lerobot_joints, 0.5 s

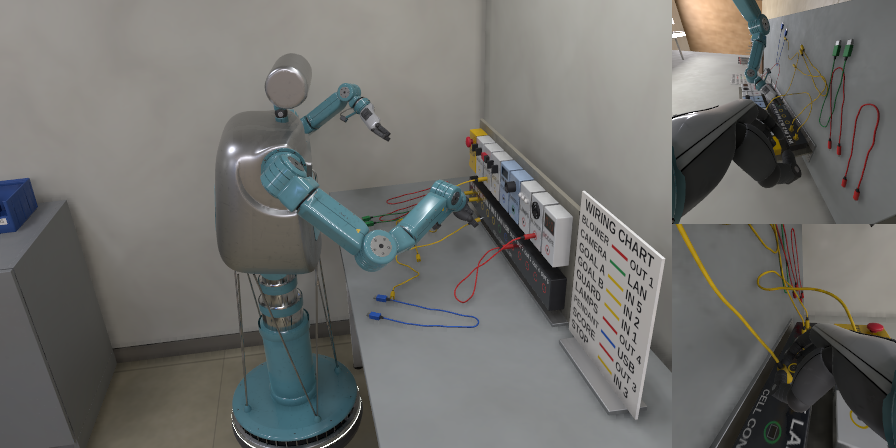R joints 53 23 -42 88 54 -55 -67, 628 -77 73, 67 0 -74, -1 100 0, 2, tips 18 34 106, 20 57 108, 7 45 63. L joints 6 62 29 124 99 -75 -77, 438 349 228, 68 1 -74, -1 100 0, 12, tips 17 -28 106, 17 -66 108, 6 -44 74. Torso joints 274. Base. Camera 142 -1714 921, 3 90 -44, 99 -8 -9
{"right_j1.pos": 52.6, "right_j2.pos": 22.6, "right_j3.pos": -41.9, "right_j4.pos": 88.4, "right_j5.pos": 53.8, "right_j6.pos": -55.2, "right_j7.pos": -67.1, "right_grip.pos": 2, "right_thumb_x.pos": 17.8, "right_thumb_y.pos": 34.5, "right_thumb_z.pos": 106.3, "right_index_x.pos": 19.6, "right_index_y.pos": 56.8, "right_index_z.pos": 107.5, "right_middle_x.pos": 6.6, "right_middle_y.pos": 45.3, "right_middle_z.pos": 62.8, "left_j1.pos": 5.8, "left_j2.pos": 62.5, "left_j3.pos": 29.4, "left_j4.pos": 124.3, "left_j5.pos": 99.0, "left_j6.pos": -75.2, "left_j7.pos": -77.3, "left_grip.pos": 12, "left_thumb_x.pos": 17.4, "left_thumb_y.pos": -28.0, "left_thumb_z.pos": 106.3, "left_index_x.pos": 17.3, "left_index_y.pos": -66.0, "left_index_z.pos": 107.7, "left_middle_x.pos": 6.4, "left_middle_y.pos": -43.9, "left_middle_z.pos": 74.1, "t1.pos": 274.5, "forward.pos": 0.0, "left.pos": 0.0, "turn_left.pos": 0.0}

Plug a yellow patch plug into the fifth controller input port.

{"right_j1.pos": 53.1, "right_j2.pos": 22.1, "right_j3.pos": -42.0, "right_j4.pos": 86.5, "right_j5.pos": 54.3, "right_j6.pos": -54.4, "right_j7.pos": -68.1, "right_grip.pos": 0, "right_thumb_x.pos": 18.8, "right_thumb_y.pos": 40.4, "right_thumb_z.pos": 103.3, "right_index_x.pos": 20.3, "right_index_y.pos": 49.9, "right_index_z.pos": 103.5, "right_middle_x.pos": 6.6, "right_middle_y.pos": 45.3, "right_middle_z.pos": 61.8, "left_j1.pos": 5.8, "left_j2.pos": 62.4, "left_j3.pos": 29.4, "left_j4.pos": 124.3, "left_j5.pos": 99.1, "left_j6.pos": -75.2, "left_j7.pos": -77.4, "left_grip.pos": 13, "left_thumb_x.pos": 17.3, "left_thumb_y.pos": -28.1, "left_thumb_z.pos": 106.3, "left_index_x.pos": 17.1, "left_index_y.pos": -66.4, "left_index_z.pos": 107.5, "left_middle_x.pos": 6.4, "left_middle_y.pos": -44.0, "left_middle_z.pos": 74.3, "t1.pos": 274.5, "forward.pos": 0.0, "left.pos": 0.0, "turn_left.pos": 0.0}
